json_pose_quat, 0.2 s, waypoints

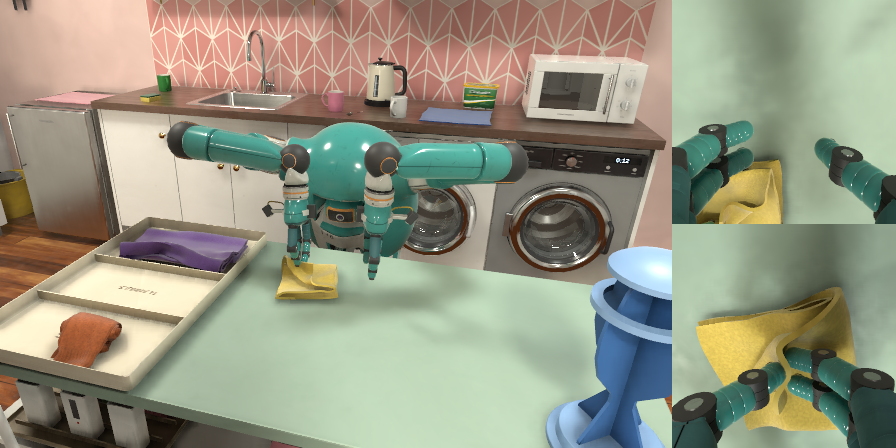R 477 -9 856, 20 9 -97, -98 -6 -21, 0, tips 0 -7 143, 12 8 145, -12 9 145. L 521 178 898, -1 -5 -100, 97 23 -3, 45, tips 0 32 145, 12 -31 147, -12 -31 147. Base. Camera 1433 367 1408, -88 -26 -41, -29 96 1
{"right": {"position": [0.477, -0.009, 0.856], "rotation": [0.105, -0.728, 0.677, -0.043], "gripper": 0.000, "thumb": [0.000, -0.007, 0.143], "index": [0.012, 0.008, 0.145], "middle": [-0.012, 0.009, 0.145]}, "left": {"position": [0.521, 0.178, 0.898], "rotation": [0.011, 0.618, 0.786, -0.025], "gripper": 0.045, "thumb": [0.000, 0.032, 0.145], "index": [0.012, -0.031, 0.147], "middle": [-0.012, -0.031, 0.147]}, "base": [0.000, 0.000, 0.000]}

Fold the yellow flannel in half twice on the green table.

{"right": {"position": [0.482, -0.011, 0.859], "rotation": [0.094, -0.679, 0.727, -0.037], "thumb": [0.000, 0.012, 0.132], "index": [0.012, -0.007, 0.138], "middle": [-0.012, -0.008, 0.137]}, "left": {"position": [0.521, 0.178, 0.899], "gripper": 0.046, "middle": [-0.012, -0.030, 0.147]}}
